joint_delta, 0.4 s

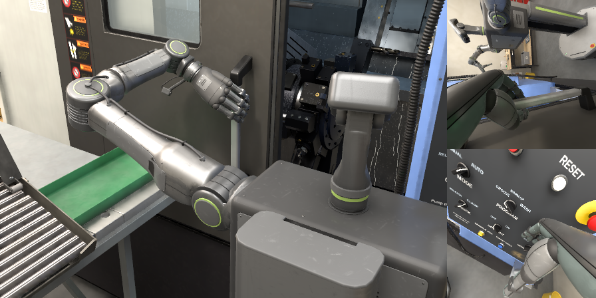R joints 49 126 135 121 -75 51, 338 -369 1289, 0 0 -100, 100 0 0, 114, tips 18 -13 147, 25 124 148, 5 125 149, -15 125 145, -33 123 122. L joints 7 103 95 160 -80 -140, 492 492 1177, 61 -44 -66, 60 80 1, 14, tips 17 -42 145, 23 -78 149, 5 -69 149, -15 -67 145, -32 -69 129. Torso joints 671. Camera -669 -224 1754, 75 49 -45, 55 -84 0

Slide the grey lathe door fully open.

R494510500503510496500 L501495468496468504486t505467485i500523492m501512494r500501500l499502500
